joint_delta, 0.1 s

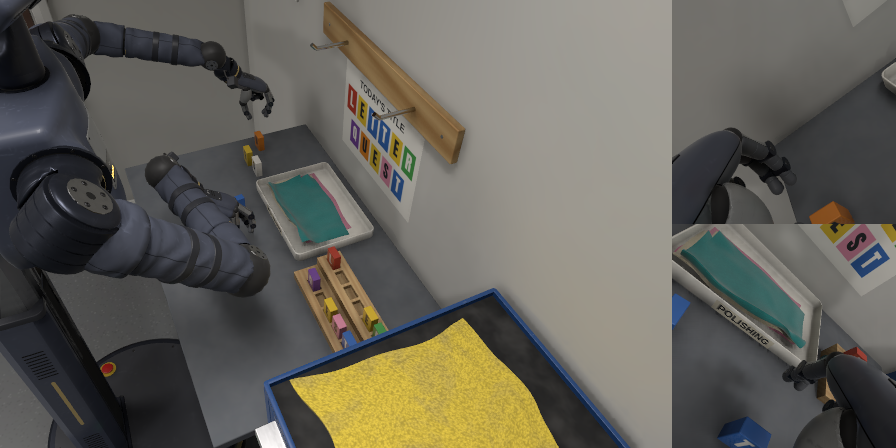R joints 44 -3 -99 104 9 -114 101, 317 88 86, -1 -14 -99, 100 -10 1, 96, tips 15 -12 123, 24 105 124, 6 106 125, -10 41 66, -22 39 60. L joints 17 71 -33 92 56 -41 24, 522 475 121, 0 0 -100, -100 -5 0, 32, tips 15 -23 124, 24 -71 125, 6 -71 126, -10 -40 66, -21 -39 59. Torso joints 745. Base. Camera 179 -794 1011, 30 63 -72, 92 -40 4

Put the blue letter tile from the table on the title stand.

R496507499503494513506483t500514501i500488501m500487500r500500500l500500500 L500500500500500500500499t500500500i500500500m500500500r500500500l500500500 B500500500
